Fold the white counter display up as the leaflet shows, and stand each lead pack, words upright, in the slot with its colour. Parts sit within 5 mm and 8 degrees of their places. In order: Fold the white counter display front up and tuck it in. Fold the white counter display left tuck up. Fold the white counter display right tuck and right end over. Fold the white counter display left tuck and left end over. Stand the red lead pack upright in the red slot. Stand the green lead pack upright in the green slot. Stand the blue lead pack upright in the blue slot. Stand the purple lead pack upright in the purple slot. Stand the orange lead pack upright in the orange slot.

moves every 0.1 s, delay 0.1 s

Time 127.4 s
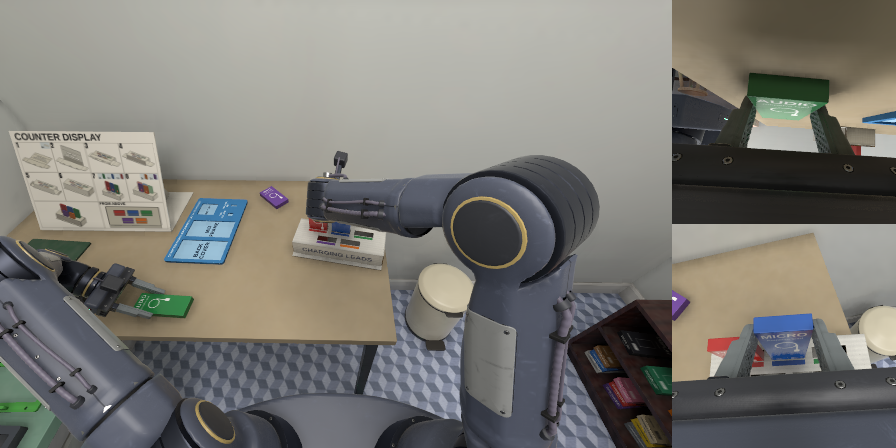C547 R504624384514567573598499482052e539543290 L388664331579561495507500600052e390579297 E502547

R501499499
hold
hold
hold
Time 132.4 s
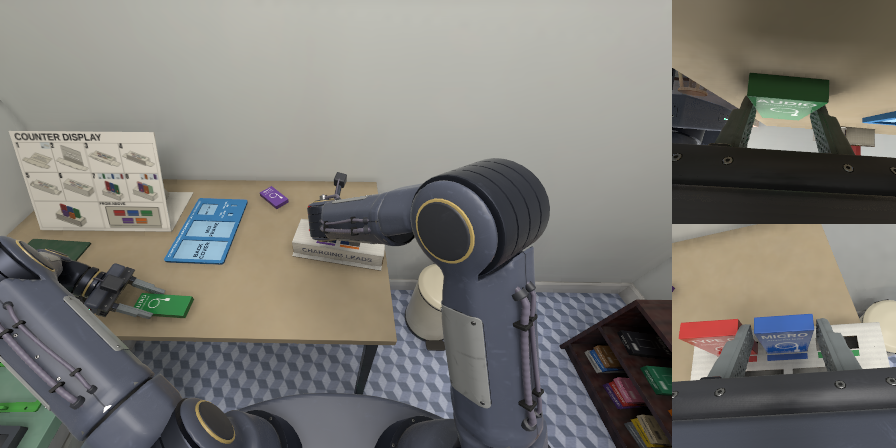C547 R505636384514567573598499482057e534546294 L388664331579561495506500600052e390579296 E502547

hold
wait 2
R500490489 L504482499501501501500
R499481480500499500519 L508467499502502502500
R504480478501496500500 L516470500506505505500
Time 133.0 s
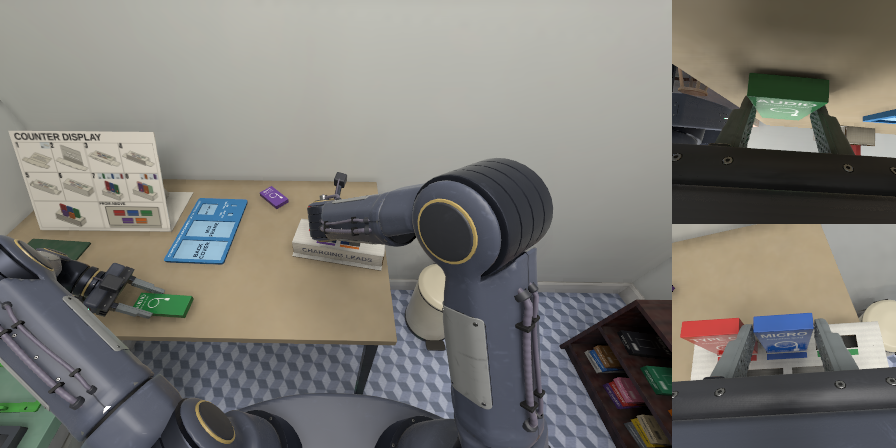C548 R504634381514567573598499482057e536544290 L389660331578562495507499600052e393573294 E502547

R511484483501492501500 L523481502509509507500
R518490489500487501500 L526488503510511508500
R523493493500484500500 L528489503511511508500
R525495494501483500500 L528489503512510508500
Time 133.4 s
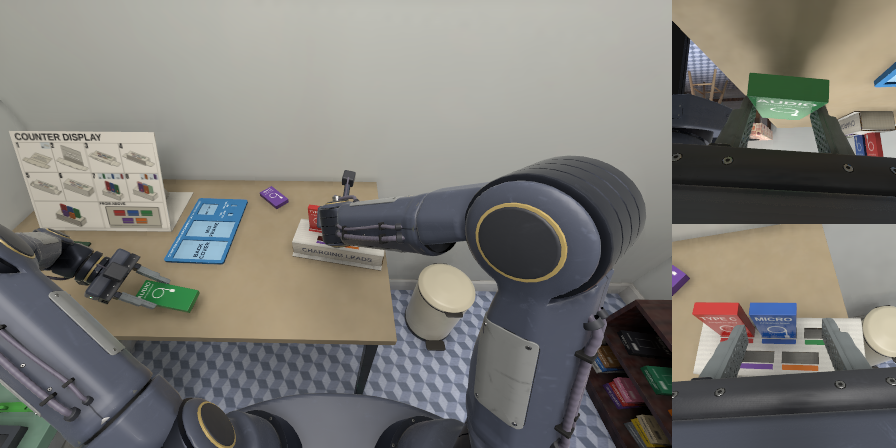C547 R510628375502567575600500497076e548538283 L398652332570571494521488597052e401560290 E502547

R525496494501483501500 L527489504511510508500
R526496493500483501500 L528489504511510508500
R525496493500483501500 L528489504511510508500
R522496493501485501500 L526490503510509508500
